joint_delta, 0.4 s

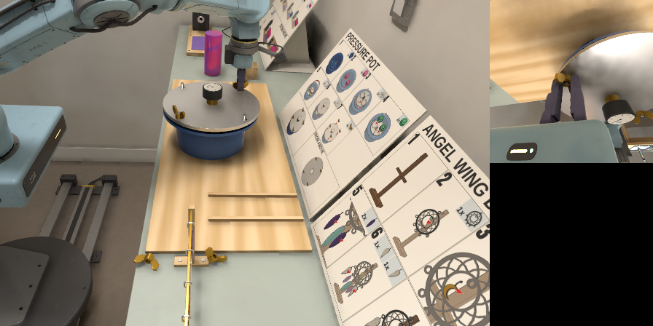R joints 18 57 62 76 -76 90 -163, 656 120 136, 0 0 -100, 0 -100 0, 13. Torso joints 448. Base. Camera 565 -737 549, 11 79 -60, 99 -8 8

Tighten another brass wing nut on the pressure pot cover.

R496491484505518487659487 B500500500
